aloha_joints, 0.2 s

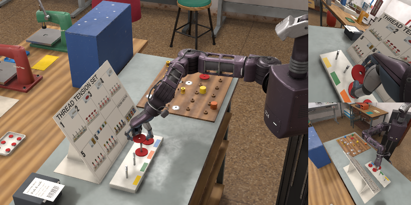R joints 88 38 -87 97 57 -69 77, 594 -90 108, 2 20 -98, 99 -16 -1, 27, tips 13 13 91, 13 67 92, 6 38 53, -9 35 48, -18 35 43. Torso joints 609. Base. Camera 834 1130 1127, -19 -80 -57, -97 25 -2
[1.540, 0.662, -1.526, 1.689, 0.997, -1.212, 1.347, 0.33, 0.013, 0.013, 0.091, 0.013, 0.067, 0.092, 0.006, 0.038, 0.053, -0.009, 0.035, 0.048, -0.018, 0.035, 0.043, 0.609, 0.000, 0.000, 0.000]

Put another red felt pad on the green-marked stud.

[1.508, 0.556, -1.530, 1.554, 0.962, -1.173, 1.338, 0.14, 0.013, 0.024, 0.088, 0.015, 0.054, 0.088, 0.006, 0.037, 0.053, -0.009, 0.035, 0.047, -0.018, 0.034, 0.044, 0.609, 0.000, 0.000, 0.000]
